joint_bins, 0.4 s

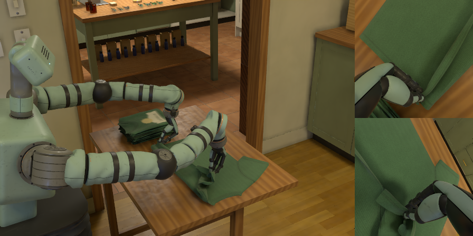R joints 82 28 -47 46 95 -104 44, 647 -144 44, -46 -14 -88, 84 27 -48, 0, tips 13 30 105, 18 42 105, 4 40 105. L joints 90 31 -75 40 129 -111 62, 592 158 34, -74 2 -67, -67 1 74, 0, tips 12 -29 105, 18 -40 105, 4 -40 105. Torso joints 187. Base. Camera -23 -1206 903, 40 79 -45, 88 -47 -5

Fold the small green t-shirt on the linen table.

134 117 128 100 124 135 107 0 128 129 128 128 128 128 128 128 128 129 113 130 97 132 120 115 0 128 128 128 128 128 128 128 128 128 128 128 128 128
